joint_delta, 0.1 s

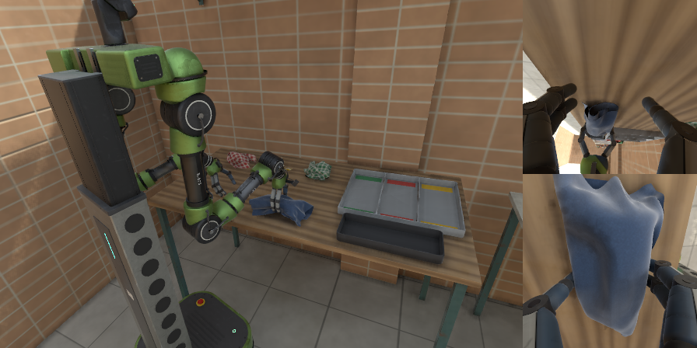R joints 6 -10 124 14 -76 159, 446 -233 54, 0 0 -100, -96 -28 0, 83, tips 0 -50 145, 12 51 147, -12 49 147. L joints -24 -24 131 -8 -59 -125, 384 38 70, 15 -51 -85, 95 30 -2, 92, tips 0 55 145, 12 -54 147, -12 -54 147. Torso joints 651. Base. Camera -375 -928 771, 63 62 -47, 66 -74 -8

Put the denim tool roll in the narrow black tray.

R499503505499491503485t500515499i500486500m500488500 L500500500500500500501t500500500i500500500m500500500
